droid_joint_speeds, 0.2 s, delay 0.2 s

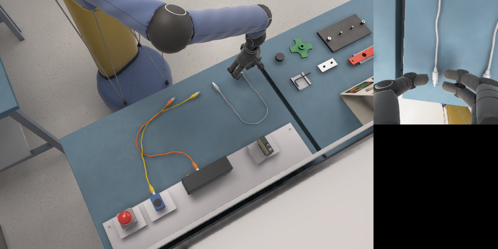R joints 98 1 -122 89 -58 8 -77, 724 150 39, 0 1 -100, -25 -97 0, 28, tips 0 -26 159, 15 25 160, -15 25 161. Torso joints 806. Camera 1003 -559 1274, -22 26 -94, 74 67 1

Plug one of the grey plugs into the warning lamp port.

[0.00, -0.01, 0.00, -0.01, 0.00, 0.00, 0.00, 0.81, 0.000, 0.000, 0.000, 0.000, 0.000, 0.000, 0.000, 0.000, 0.000, -0.001]
